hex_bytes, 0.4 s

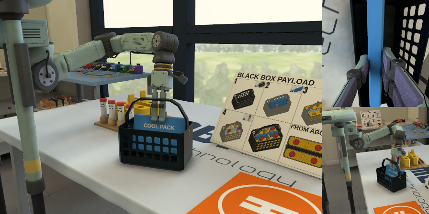R -7 270 956, -8 97 -24, -32 -25 -91, 21. Base. Camera 414, 0 24 97, 100 1 0

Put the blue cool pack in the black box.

8087FC9228067FD7FEB39800800800
